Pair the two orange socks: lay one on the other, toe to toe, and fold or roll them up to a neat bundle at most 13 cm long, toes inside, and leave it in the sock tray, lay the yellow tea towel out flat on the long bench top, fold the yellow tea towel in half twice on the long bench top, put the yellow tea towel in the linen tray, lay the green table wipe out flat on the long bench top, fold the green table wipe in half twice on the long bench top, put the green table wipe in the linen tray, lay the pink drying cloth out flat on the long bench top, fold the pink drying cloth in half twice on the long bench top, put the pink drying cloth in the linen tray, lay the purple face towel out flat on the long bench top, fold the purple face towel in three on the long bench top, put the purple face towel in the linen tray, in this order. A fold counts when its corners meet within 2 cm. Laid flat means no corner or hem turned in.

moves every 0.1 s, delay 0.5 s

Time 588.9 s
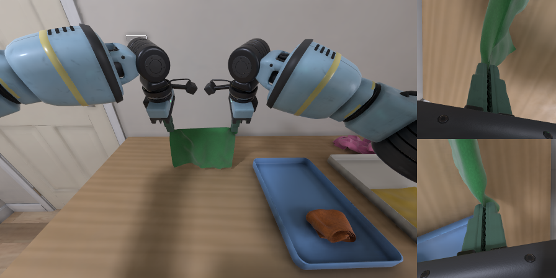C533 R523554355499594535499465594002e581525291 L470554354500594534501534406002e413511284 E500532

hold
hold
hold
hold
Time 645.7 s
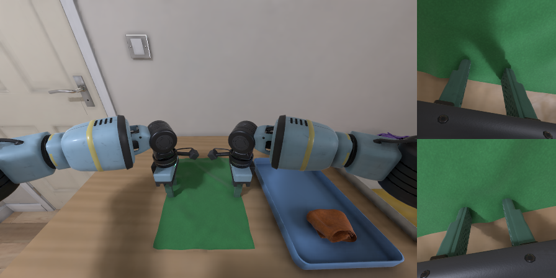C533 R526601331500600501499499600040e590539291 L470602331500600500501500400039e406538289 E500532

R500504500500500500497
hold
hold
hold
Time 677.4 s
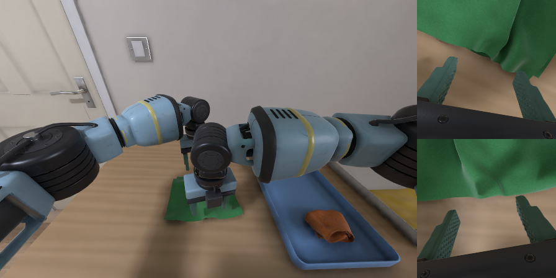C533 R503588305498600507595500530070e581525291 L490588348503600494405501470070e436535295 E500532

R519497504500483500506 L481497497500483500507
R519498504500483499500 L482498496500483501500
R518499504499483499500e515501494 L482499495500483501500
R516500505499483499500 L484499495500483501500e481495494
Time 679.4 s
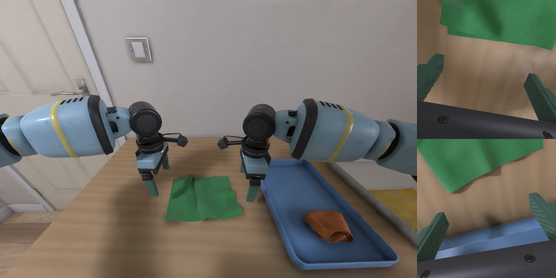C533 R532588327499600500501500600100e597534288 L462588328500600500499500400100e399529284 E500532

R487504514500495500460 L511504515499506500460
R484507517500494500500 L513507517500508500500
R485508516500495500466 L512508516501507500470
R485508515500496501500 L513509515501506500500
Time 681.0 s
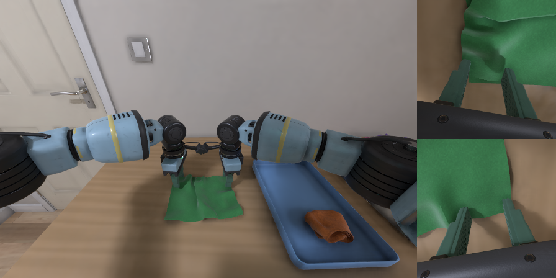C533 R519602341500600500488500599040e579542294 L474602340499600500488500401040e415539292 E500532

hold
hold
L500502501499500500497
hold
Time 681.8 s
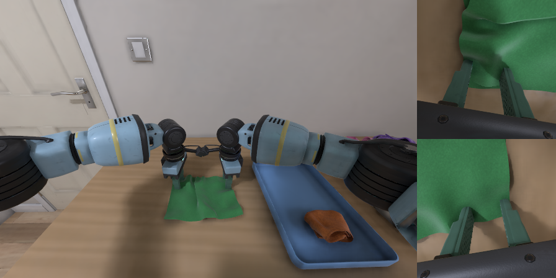C533 R519603341500600501488499599034e579542294 L474604341500600500488500401032e415540292 E500532

L499502500500500500497
hold
hold
hold
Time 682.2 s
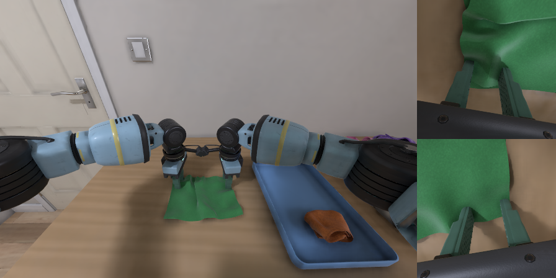C533 R519603341500600501488499599034e579542294 L474604341500600500488500401029e415540292 E500532

R500503500500500500494 L500502500500500501497
hold
L500502500500500500497
hold
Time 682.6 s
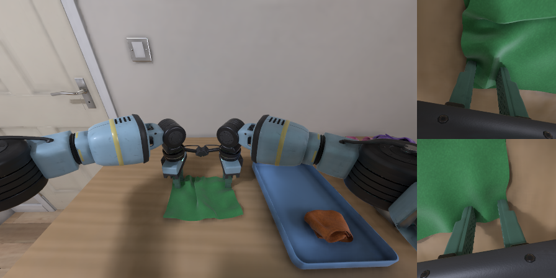C533 R519603341500600501488499599029e579542294 L474604341500600500488500401026e415540292 E500532

R500503501500500500494 L500502501500500500496
hold
hold
hold
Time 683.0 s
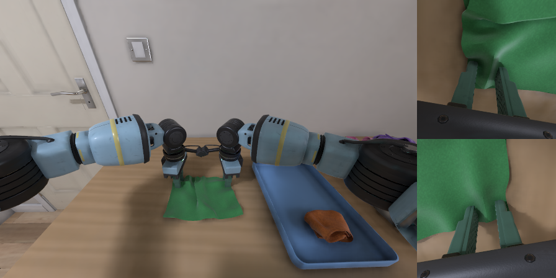C533 R519603341500600501488499599023e579542294 L474604341499600500488500401021e415540292 E500532

R501503500499500500494 L500502500500500500494
hold
R500503500
hold
R500503500500500500496 L500502500499500500497
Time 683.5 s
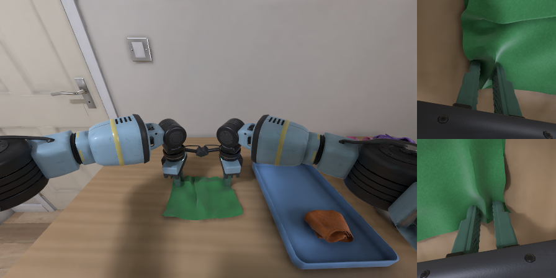C533 R519603341500600501488499599017e579542294 L474604341499600501488501401017e415540292 E500532

L500502500499500500504
hold
L500502500500500500515
R501503500500500500495 L500502500500500500495
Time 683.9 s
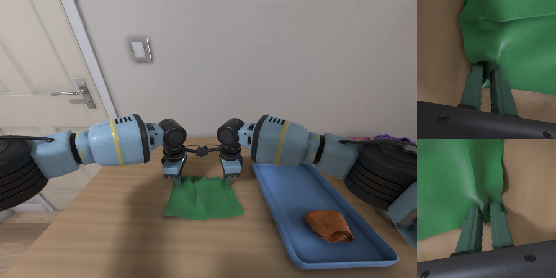C533 R519603341499600500488500599011e579542294 L474604341499600501488501401011e415540292 E500532

hold
hold
hold
hold
hold
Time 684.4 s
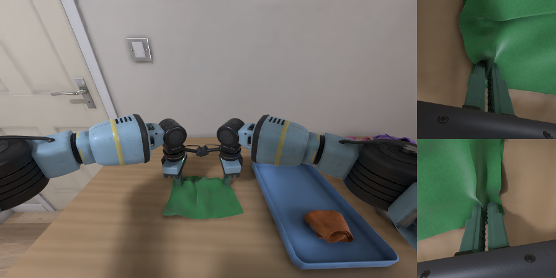C533 R519603341499600501488499599002e579542294 L474604341499600500488500401019e415540292 E500532

hold
hold
R501500499 L499498500
R502494499 L498493500
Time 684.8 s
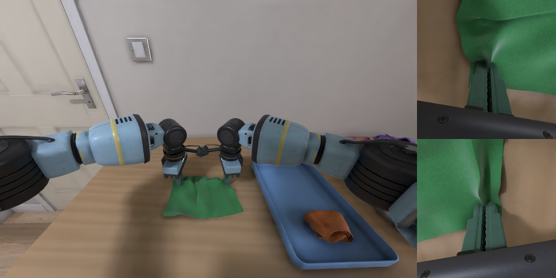C533 R519603341499600501488499599002e579542294 L474604341499600500488500401002e415540292 E500532

R502486498500501499500 L497486499
R503479497500502500500 L497480497500499500500e495487498
R504477495500503500500e506485498 L496477495500497500500
R505478492499504500500 L496477493500495500500e493487496
R504476491500504500500 L496476492500493500500
R505484488499505500500 L495483489499493500500
R504483491500504500500 L497482491500494500500
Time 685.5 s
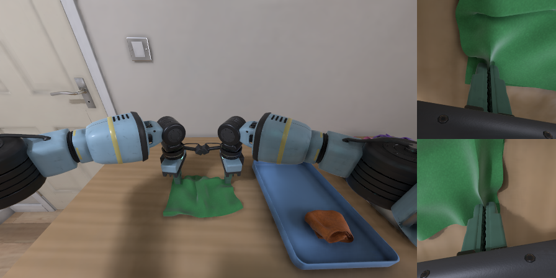C533 R520599340500600501489499599002e580540293 L473599340499600500488500401002e414536291 E500532

R504489492500503500500 L498488492500496500500
R502494494500502500500 L499493495
L500497498499499500500
R500500500 L500500500
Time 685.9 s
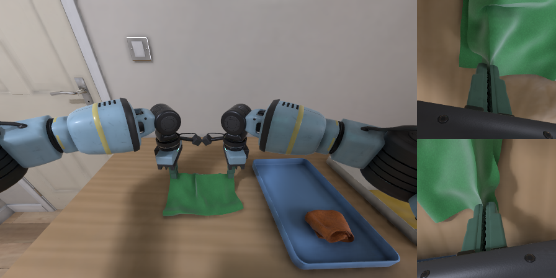C533 R522589337500600501495499600002e584534292 L471589337499600500496500400002e410530289 E500532

hold
hold
R500500500
hold
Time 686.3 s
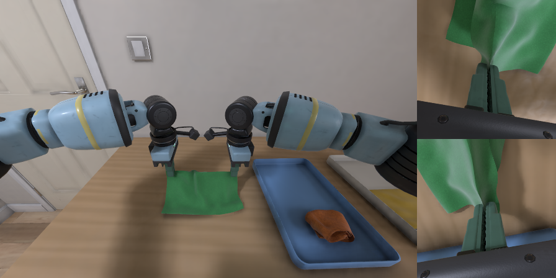C533 R523584334500600501499499600002e586532291 L470584334499600500501500400002e408528288 E500532

hold
R500504504
R500508509
R499513512
R498516512e491505503
R499520508
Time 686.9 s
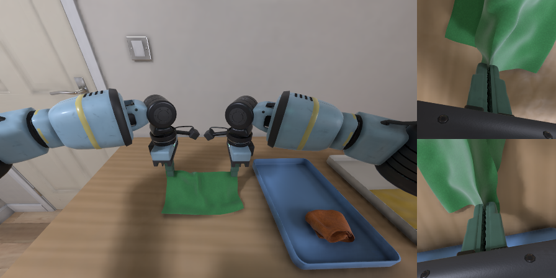C533 R523584334500600501499499600002e586532291 L470584334499600500502500400002e409529288 E500532

R500522504
R500524502
R500522500
R500517497
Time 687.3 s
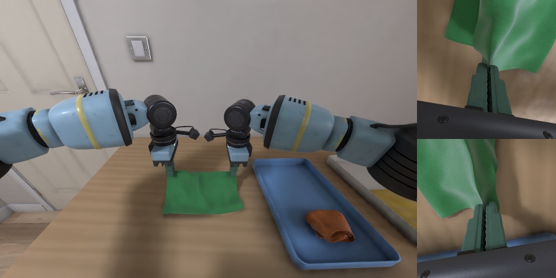C533 R523591339500600501499499600002e583535292 L470585334499600500502500400002e409529288 E500532

R500511496
R500506497
R500504499499500500515
R500503501499500500507
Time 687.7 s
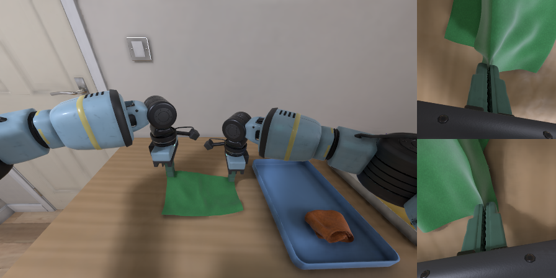C533 R523601339500600501499499600002e583540293 L470585334499600500502500400002e409529288 E500532

R500503503498500499512
R500503503
R500503504500500500508
R500503505
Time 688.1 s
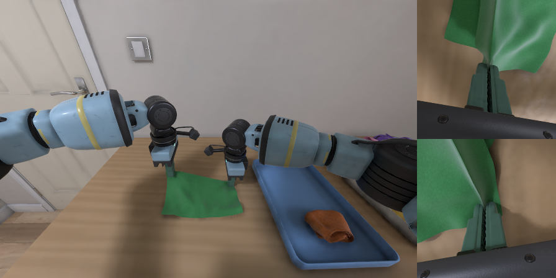C533 R523603339499600501499499600004e583542293 L470585334499600500502500400002e409529288 E500532

R500503505500500500508
R500503505
R501503504500500499508
R501503505
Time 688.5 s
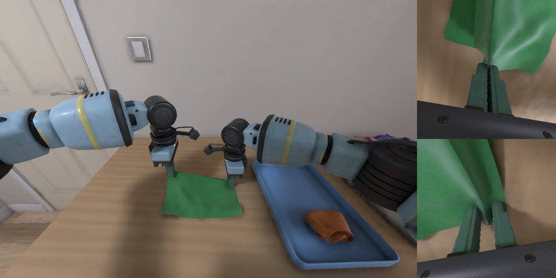C533 R522603340500600499499501600024e582542293 L470585334499600500502500400002e409529288 E500532

R501503504
R501500503
R501496502501500500500
R500489498e503490499
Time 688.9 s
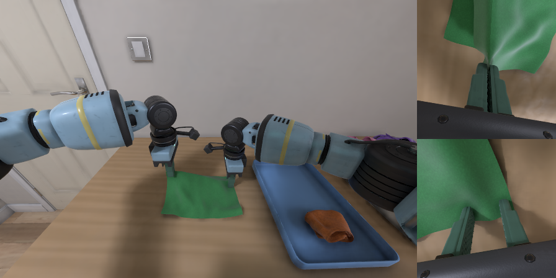C533 R522603342500600499499501600040e581542294 L470585334499600500502500400002e409529288 E500532

R499483494 L499500499
R498485494 L497500497
R497492494 L494502494
R496493494 L490502491
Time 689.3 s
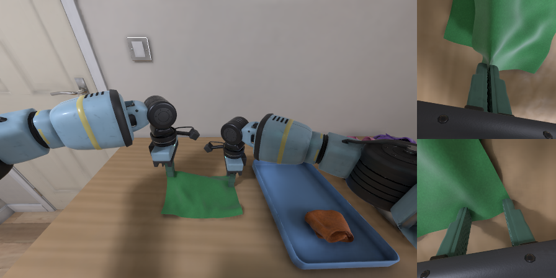C533 R523602343500600500499500600040e580542293 L470585334499600500502500400002e409529288 E500532

R495492493 L488502489
R495492493 L487502488
R496493493 L488502488
R497494494 L491502491
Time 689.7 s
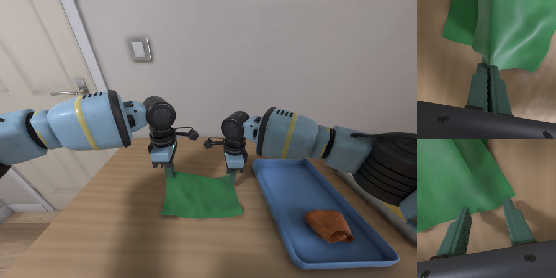C533 R522597340500600500499500600040e581538293 L469585333499600500502500400002e407529288 E500532

R498496496 L494501494
R499498498
hold
hold
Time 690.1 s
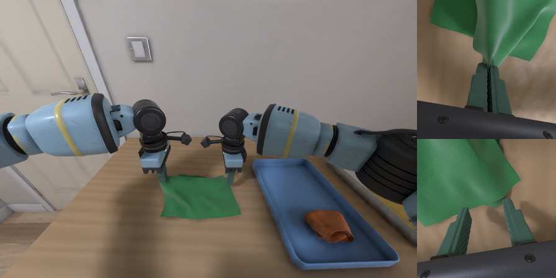C533 R520594337500600500499500600040e582537293 L464586328500600500502500400002e400530285 E500532

hold
hold
hold
hold
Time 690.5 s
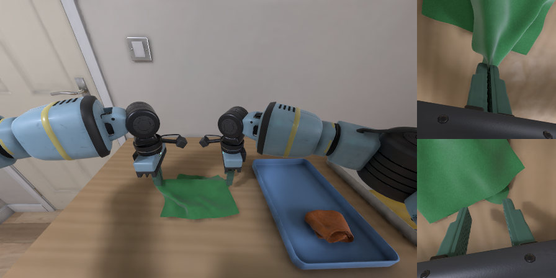C533 R519592336500600500499500600040e582536293 L462587326499600500502500400002e398530284 E500532

R494501505500495500500
R489502510499490500496
R486503512499488500500 L499500500
R487504512499487500500
R489505510499486499500
R491506508499486499496
R494507505499486500500
R496509503499487500500
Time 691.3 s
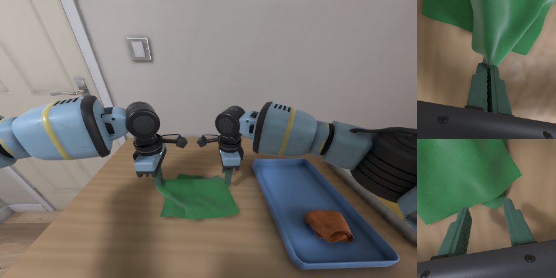C533 R516593339500600499489501599036e576537294 L462587326499600500502500400002e398530284 E500532

R499513502e495504501
R500516500500498500500 Le500497499
R501513499
R501510499
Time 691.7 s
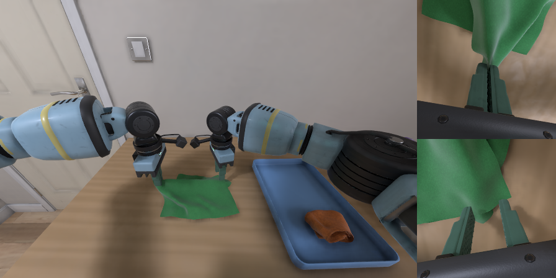C533 R512595343501600497469503595032e568540295 L462587326499600500502500400002e398530284 E500532

R500507501
R500506501
hold
R501503500500500500494
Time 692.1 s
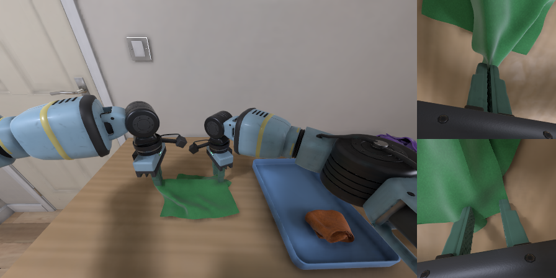C533 R512600343501600496460504592032e567541295 L462586326500600500502500400002e398528283 E500532

R501504498
R501504497499500499494
R502504496
R502504496500500500493
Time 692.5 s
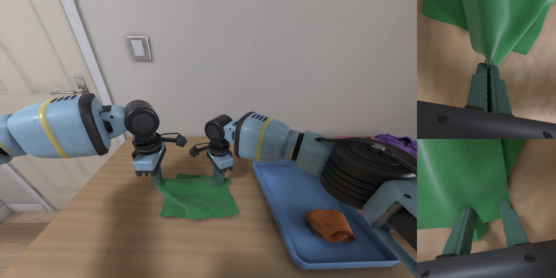C533 R512602344501600497460503592032e567542295 L462586326499600500502500400002e398528283 E500532

R502504496
R503504496499500500495
R503504496
R502504497500500500497
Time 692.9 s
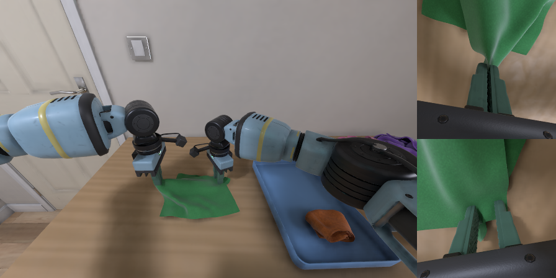C533 R512602343501600496460504592021e568542295 L462586326499600500502500400002e398528283 E500532

R502504497
R502504496499500499500
hold
R502504497
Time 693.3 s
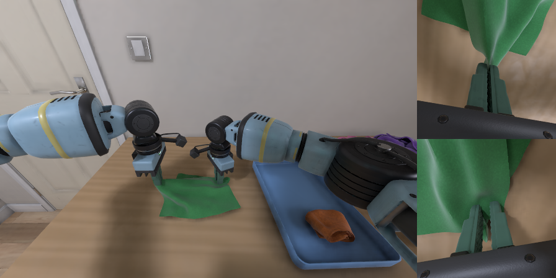C533 R512602342501600497460503592010e570542295 L462586326499600500502500400002e398528283 E500532

hold
R502503499500500500500
R503498499501502500500 L501499502
R504492498501505500500e508492498 L502498503
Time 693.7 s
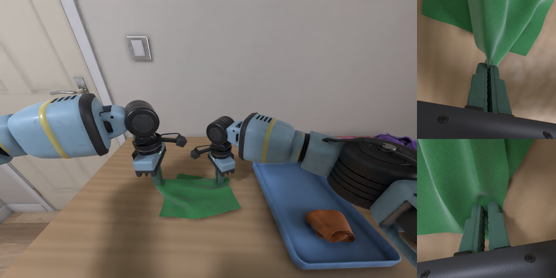C533 R513602341501600497460503592007e571542295 L462586326499600500502500400002e398528283 E500532

R505485498502507501495 L504497503
R506480497503509501500 L505497503
R508479494502511500500 L505497504
R508479492500511500500 L505497504
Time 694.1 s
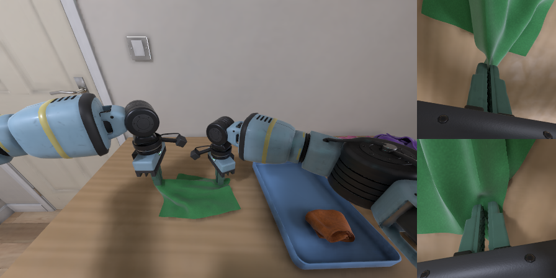C533 R513602340501600497460503592006e572542295 L462586326499600500502500400002e399528284 E500532

R509480491500511500500 L505496503
R509481491500511500500 L506496503
R510481490500511500500e514487495 L507496503
R511484489499511500500 L507496503
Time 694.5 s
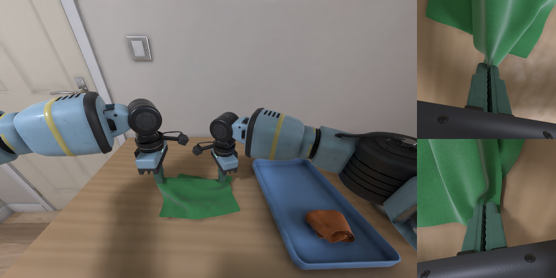C533 R515595339500600501471499596002e577537294 L464585327499600500502500400002e401528285 E500532

R509488491499509500500 L505497502
R506492494500505500500 L503498501
R503496497500502500500
hold
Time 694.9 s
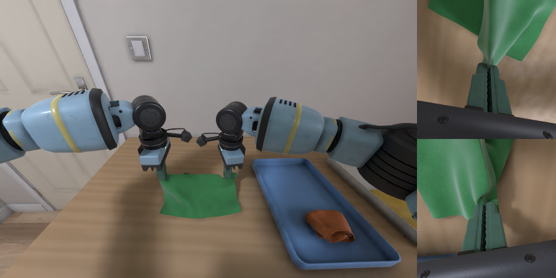C533 R520586334500600501490499599002e583532292 L467583329499600500502500400002e403527286 E500532

L501500500
hold
L501500501
L504502505501500500500
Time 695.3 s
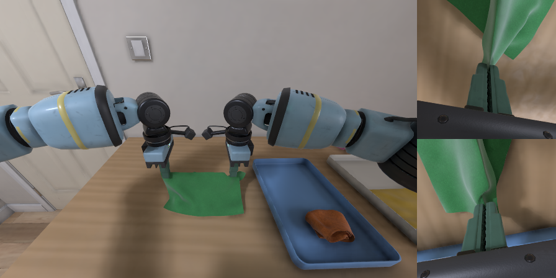C533 R522582331500600501498499600002e587530291 L468582330499600500502500400002e405527286 E500532

L508504510502500500500
L513506514503500500500
R500500500 L516507516504500500500
L517508517504500500500
